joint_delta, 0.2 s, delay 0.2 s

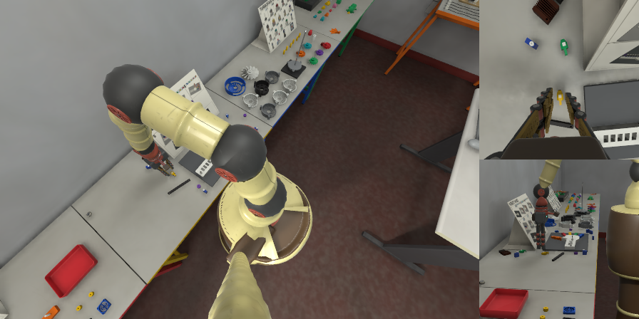R joints -14 23 42 92 0 23 13, 531 122 58, 0 0 -100, 2 -100 0, 27. Torso joints 255. Camera 16 148 973, 26 -32 -91, -77 -64 0

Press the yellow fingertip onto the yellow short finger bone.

R502500501501500498498500
